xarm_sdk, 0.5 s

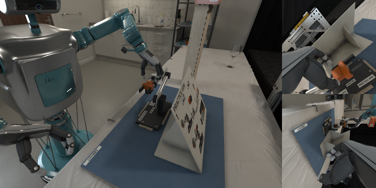R 569 -299 211, 70 -6 -71, 8 100 0, 55, tips 16 12 124, 21 82 125, 5 81 125. L 607 205 246, 0 0 -100, -100 -8 0, 51, tips 15 -14 124, 21 -80 126, 4 -80 126. Base. Camera 865 -396 558, -39 75 -53, 88 47 1
right.set_servo_cartesian([568.6, -299.5, 211.3, -179.9, 44.8, 175.4])
right.set_gripper_position(485)
right.move_thumb(15.5, 11.7, 124.2)
right.move_index(21.4, 81.5, 125.2)
right.move_middle(4.5, 81.4, 125.2)
left.set_servo_cartesian([607.4, 205.1, 246.2, -180.0, 0.2, -85.4])
left.set_gripper_position(453)
left.move_thumb(15.0, -13.6, 124.4)
left.move_index(21.1, -79.7, 125.6)
left.move_middle(4.2, -79.8, 125.8)
base.move(0.0, 0.0, 0.0)

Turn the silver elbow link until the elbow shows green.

right.set_gripper_position(488)
right.move_thumb(15.6, 11.0, 124.2)
right.move_index(21.4, 81.5, 124.9)
right.move_middle(4.6, 82.0, 125.1)
left.set_servo_cartesian([607.6, 205.3, 240.8, -179.8, 0.1, -87.6])
left.set_gripper_position(449)
left.move_thumb(14.8, -13.5, 124.4)
left.move_index(21.6, -79.4, 125.6)
left.move_middle(4.1, -79.9, 125.7)
base.move(0.0, -0.1, 0.0)
